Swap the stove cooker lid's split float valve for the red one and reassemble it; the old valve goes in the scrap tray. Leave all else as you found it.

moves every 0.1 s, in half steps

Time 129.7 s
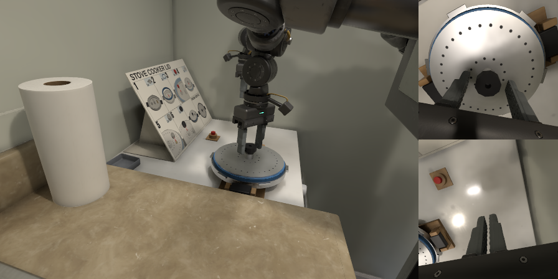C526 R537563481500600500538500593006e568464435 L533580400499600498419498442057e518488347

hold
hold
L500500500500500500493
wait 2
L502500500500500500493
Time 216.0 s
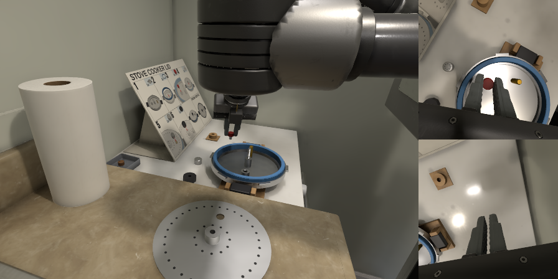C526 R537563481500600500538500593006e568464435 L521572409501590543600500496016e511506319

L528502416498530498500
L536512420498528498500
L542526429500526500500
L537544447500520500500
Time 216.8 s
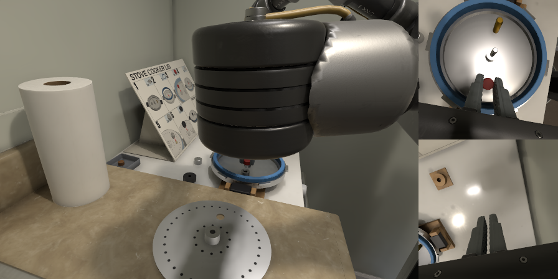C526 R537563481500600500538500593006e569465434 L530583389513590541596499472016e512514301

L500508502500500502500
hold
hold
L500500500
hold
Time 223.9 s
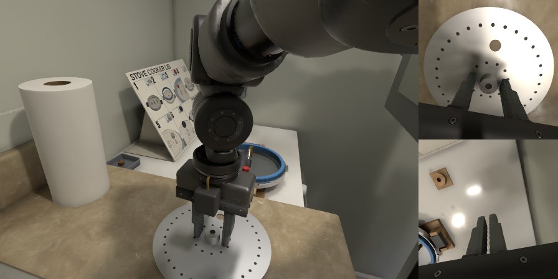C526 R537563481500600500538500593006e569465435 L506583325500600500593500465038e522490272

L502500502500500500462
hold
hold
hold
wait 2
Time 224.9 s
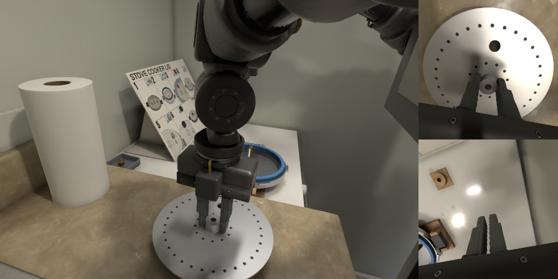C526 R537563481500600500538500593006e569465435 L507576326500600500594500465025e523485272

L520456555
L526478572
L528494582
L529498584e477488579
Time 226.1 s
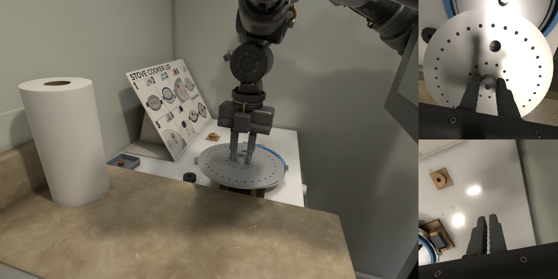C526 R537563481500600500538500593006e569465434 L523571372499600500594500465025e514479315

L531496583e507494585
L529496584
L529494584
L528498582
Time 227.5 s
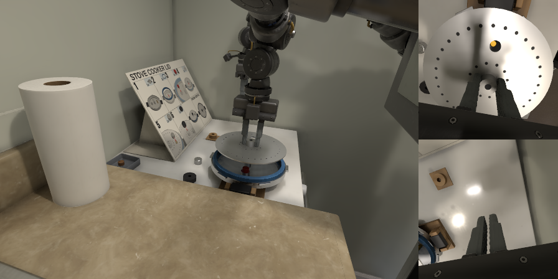C526 R537563481500600500538500593006e569465434 L533575400500600500594500465025e519482346

L500500500500498500500
L500502498
L500504498500498500500
L500506498
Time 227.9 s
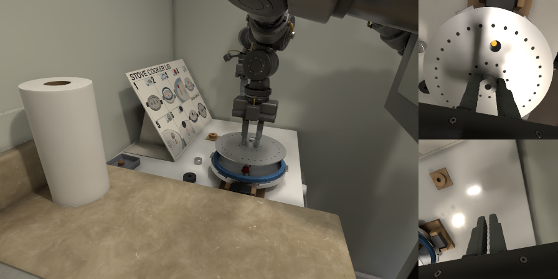C526 R537563481500600500538500593006e569465435 L533576400500600500594500466025e519483346

L500506500
L500506500
L502506500
L502508500
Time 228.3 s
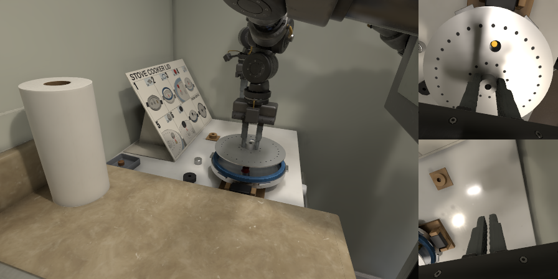C526 R537563481500600500538500593006e569465435 L533578400500600500594500467025e519484347

L500508500
L500506500
L500506500
L502506500
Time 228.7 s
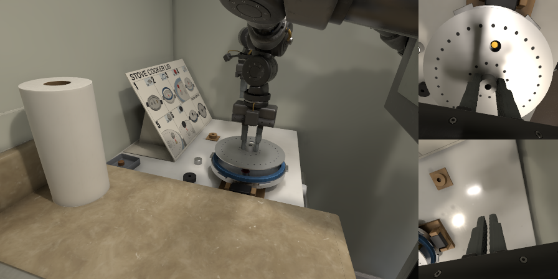C526 R537563481500600500538500593006e569465435 L533580400500600500594500467025e519485347

L502508500
L502506500
L500506500
L500506500
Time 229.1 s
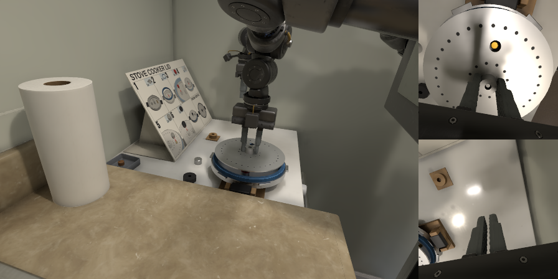C526 R537563481500600500538500593006e569465435 L533581400500600500594500467025e519487347

L500508500
L500506500
L500506500
L502506500
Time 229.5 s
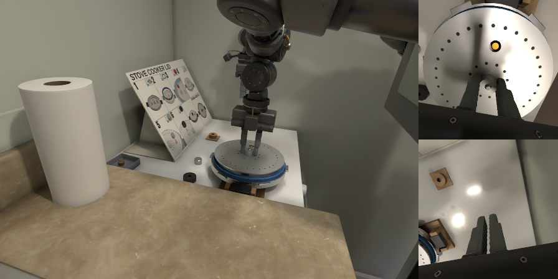C526 R537563481500600500538500593006e569465435 L533583400500600500594500467025e519488347

L502508500
L502506500
L500506500
L500506500
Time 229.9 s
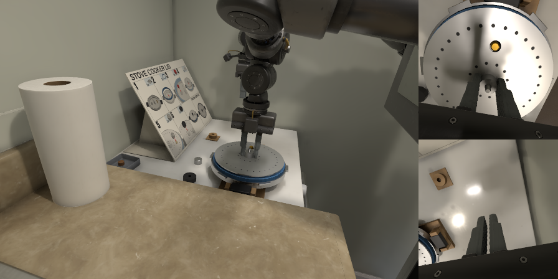C526 R537563481500600500538500593006e569465435 L533585400500600500594500467025e518489348

L500506500
L500506500
hold
L500504500
L500498500
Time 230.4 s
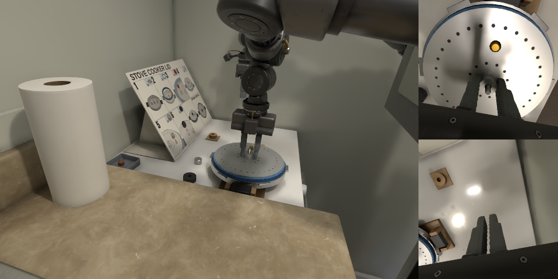C526 R537563481500600500538500593006e569465435 L533585400500600500594500467025e518490348

hold
hold
hold
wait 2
L502500500500500500514
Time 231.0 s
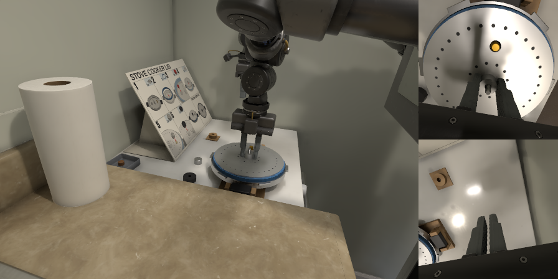C526 R537563481500600500538500593006e569465434 L533585400500600500594500467025e518490348

L502500500500500500512
hold
hold
L500500500
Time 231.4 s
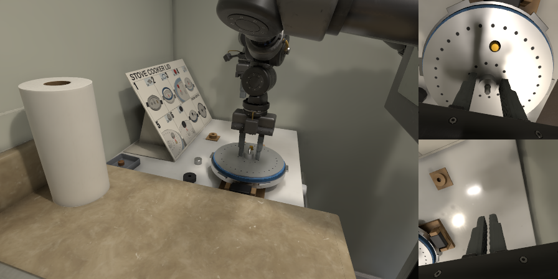C526 R537563481500600500538500593006e569465435 L533585400500600500594500467037e518490348

hold
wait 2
L500488500
L500470500500498500500
L492452502502494500500
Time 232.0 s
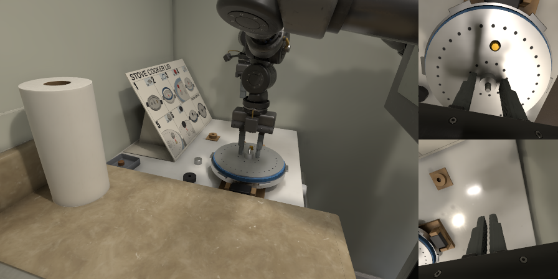C526 R537563481500600500538500593006e569465435 L533583400500600500594500467037e518488347

L481442506502488498500
L460450515500480498500
L442474523500472498500
L426496527500466500500
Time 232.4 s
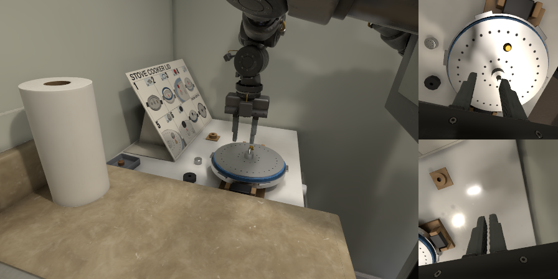C526 R537563481500600500538500593006e569465434 L527574403501600500598499479037e519484346

L422508528500464500500
L423508530500464502500
L422508528500464502500e512512536
L420508528500464502500
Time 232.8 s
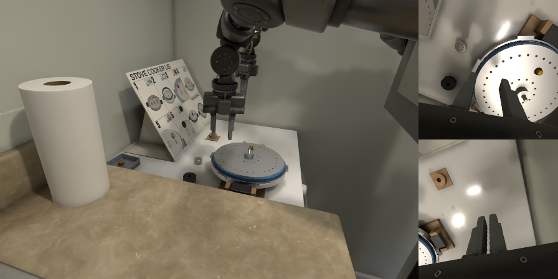C526 R537563481500600500538500593006e569465434 L511575409501600500600499503037e520487351

L421508530500464502500
L432522525500468500500
L449548520500476500500
L470568511500486502500
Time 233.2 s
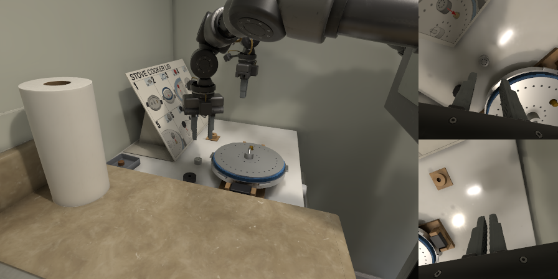C526 R537563481500600500538500593006e569465434 L499578413501600500597499523037e524493361

L487574505500494502500
L496566499
L502550500
L502530500
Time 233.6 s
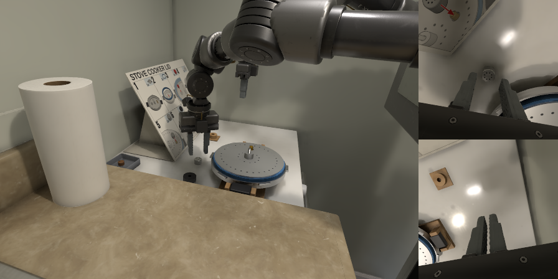C526 R537563481500600500538500593006e569465434 L496592414501600500596499527037e525502363

hold
hold
hold
L500506500
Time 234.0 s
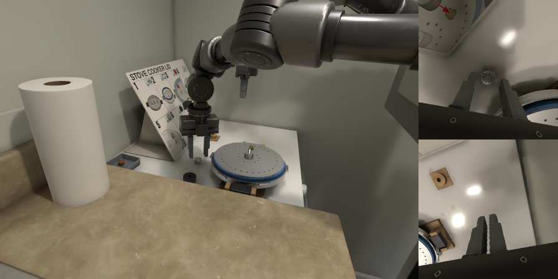C526 R537563481500600500538500593006e569465434 L496594414500600500596500527037e525504363

L500514500
L500524500
L500528500
L500524500
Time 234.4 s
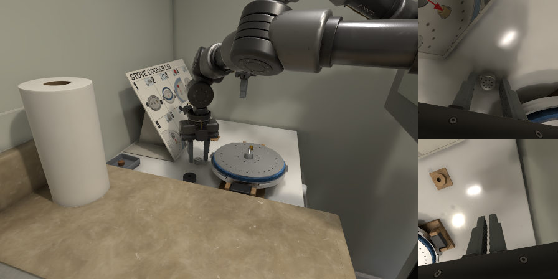C526 R537563481500600500538500593006e569465434 L496599414500600500596500527037e525507364

L500514500
L500506500
hold
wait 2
L500500500500500500463
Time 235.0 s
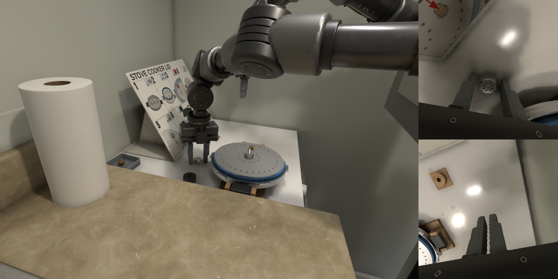C526 R537563481500600500538500593006e569465434 L496600414500600500596500527037e526508365

hold
hold
hold
hold
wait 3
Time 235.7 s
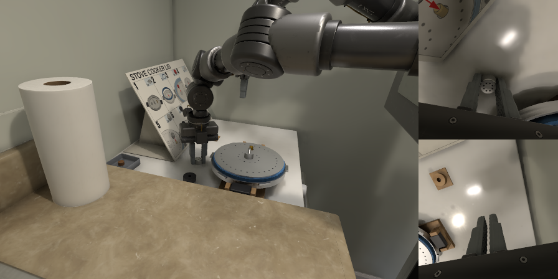C526 R537563481500600500538500593006e569465434 L496600414500600500596500527024e526508365

L500482500
L500464500
L500442500
L500428500e496444491
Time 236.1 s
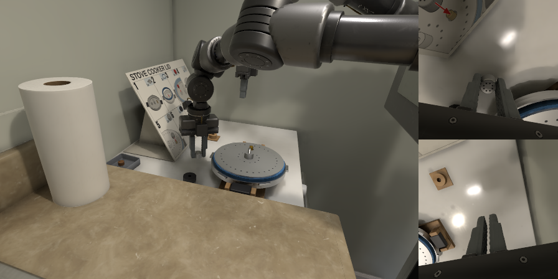C526 R537563481500600500538500593006e569465434 L496593414500600501596500527024e525504363

L500420500
L506420499
L527434500
L548452502e493454479
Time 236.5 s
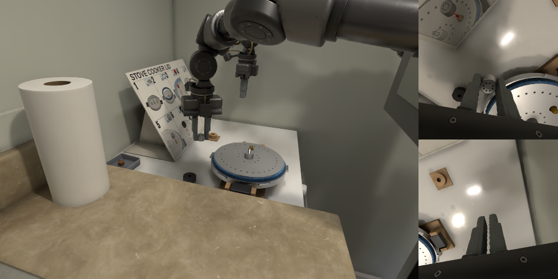C526 R537563481500600500538500593006e569465434 L499578414500600500596500527024e524493361

L566474500e493458477
L576486500
L582498498
L580494499
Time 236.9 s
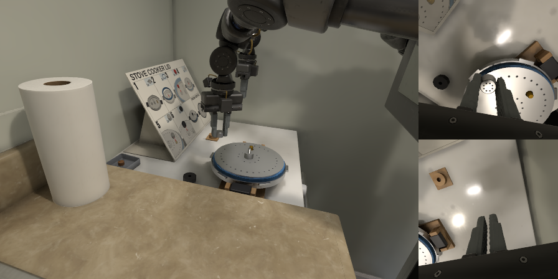C526 R537563481500600500538500593006e569465435 L514576414500600500596500527024e523487357

L580496499e503478495
L582496498
L584494498e510478506
L580496499
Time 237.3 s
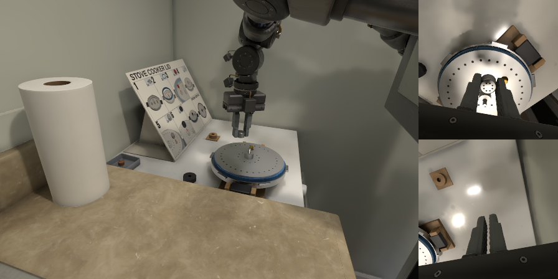C526 R537563481500600500538500593006e569465435 L530575414500600501596500527024e524484356

L564512500
L543532501
L522538499
L508532500
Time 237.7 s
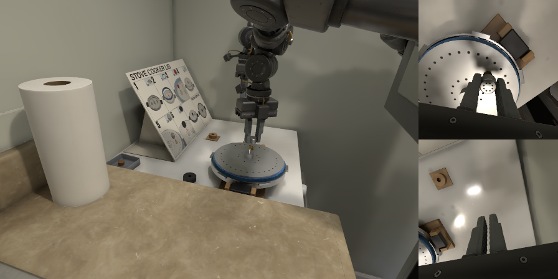C526 R537563481500600500538500593006e569465434 L537580414500600500596500527024e524486359

L500520500
L500508500
hold
hold
hold
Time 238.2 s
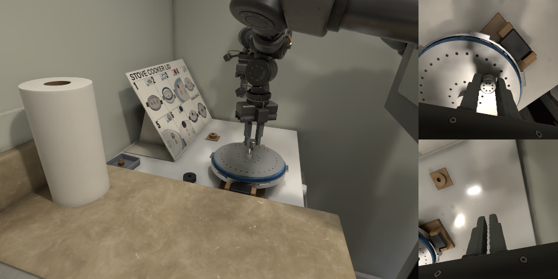C526 R537563481500600500538500593006e569465434 L537582414500600500596500527024e524488359

hold
L500500498
L500502498
L500504498
L500504498
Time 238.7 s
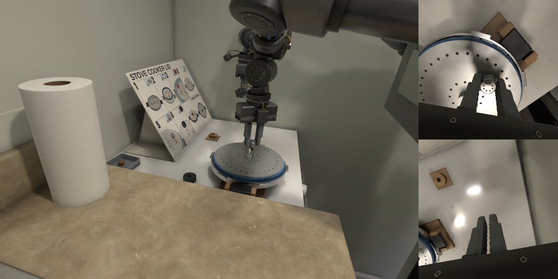C526 R537563481500600500538500593006e569465434 L537582413500600500596500527024e524489359

L500504500
L500506500
L500506500
L500506500
